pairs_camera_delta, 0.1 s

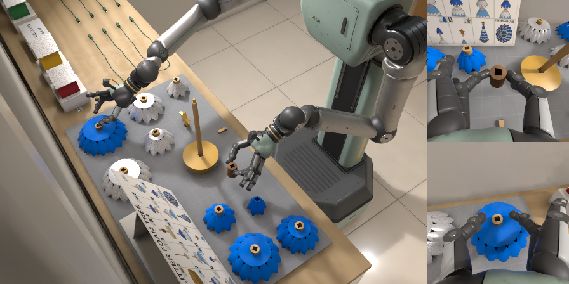R -400 -93 1504, -75 64 19, -45 -70 55, 41, tips 0 -31 145, 23 95 135, 0 29 146, -23 98 133. L 66 75 1346, -75 63 19, -45 -70 55, 25, tips 0 23 144, 23 -80 144, 0 -20 146, -23 -82 144. Base. Camera 1236, -5 -60 -80

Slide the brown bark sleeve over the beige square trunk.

R: position x=+0 y=+0 z=+0 grip=+1 thumb thumb_x=+0 thumb_y=+0 thumb_z=+0 index index_x=+0 index_y=+4 index_z=-4 middle middle_x=+0 middle_y=+0 middle_z=+0 ring ring_x=+0 ring_y=+5 ring_z=-5 | L: position x=+0 y=-7 z=-8 rotation rx=+0.3 ry=+4.0 rz=+5.1 grip=-15 thumb thumb_x=+0 thumb_y=-11 thumb_z=-4 index index_x=+0 index_y=+1 index_z=+1 middle middle_x=+0 middle_y=+17 middle_z=-6 ring ring_x=+0 ring_y=+1 ring_z=+0 | base forward=+0 left=+0 turn_left=+0.0
